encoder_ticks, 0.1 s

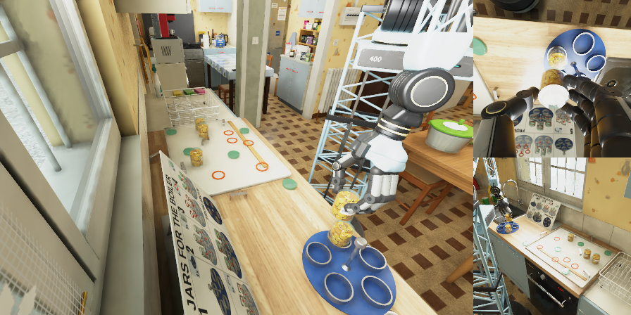R joints 3 47 3 123 79 -11 -129, 629 -51 199, 20 -16 -97, 67 74 1, 52, tips 0 -36 176, 30 29 177, 0 40 179, -30 29 177. Torso joints 874. Camera 1113 -154 589, -75 -34 -57, -43 90 2
2084,2582,2080,3452,2952,1920,577,52,0,-36,176,30,29,177,0,40,179,-30,29,177,874

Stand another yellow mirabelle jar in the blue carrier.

2025,2604,2100,3428,3037,1896,571,38,0,-27,173,30,28,177,0,25,176,-30,29,177,873
